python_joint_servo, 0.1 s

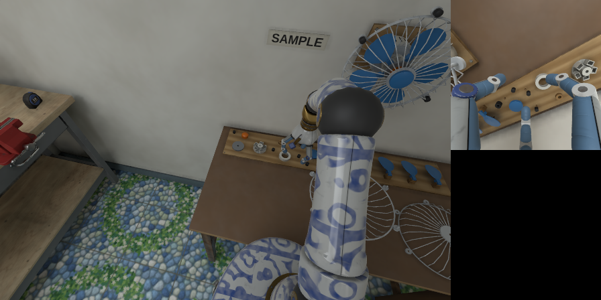R joints -8 43 -11 87 9 52 -36, 584 0 887, -1 0 -100, 87 49 -1, 76, tips 0 -46 146, 40 23 146, -40 23 147. Torso joints 530. Base. Camera 14 168 1548, 61 14 -78, 23 -97 0
arm.servo_j([-0.135, 0.746, -0.196, 1.518, 0.164, 0.908, -0.620])
arm.gripper.move(0.076)
arm.move_thumb(0.000, -0.046, 0.146)
arm.move_index(0.040, 0.023, 0.146)
arm.move_middle(-0.040, 0.023, 0.147)
torso.move(0.530)
base.move(0.000, 0.000, 0.000)

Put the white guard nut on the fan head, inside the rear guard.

arm.servo_j([-0.132, 0.895, -0.177, 1.382, 0.178, 0.882, -0.601])
